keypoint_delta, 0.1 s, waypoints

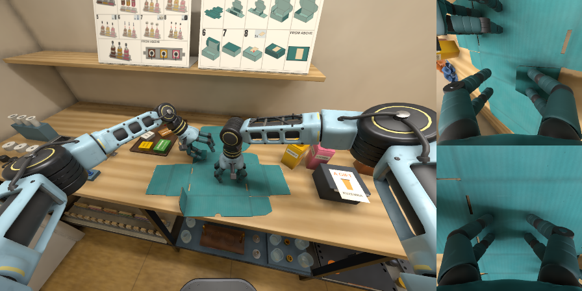R 46 480 336, 0 100 0, -100 0 0, 53, tips 19 -34 131, 19 35 131, -19 34 131, -19 -34 131. L -54 438 440, 61 79 0, -79 61 0, 57, tips 19 37 131, 19 -36 131, -19 -36 131, -19 38 131. Base. Head 0 43. Camera 497, 0 68 73, 100 0 0

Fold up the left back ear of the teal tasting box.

R499513500505499500496499499t500503500i500504501m500502500r500499501 L510519501506495499498499500t500499500i500500500m500500500r500498501 B500500500 E495501
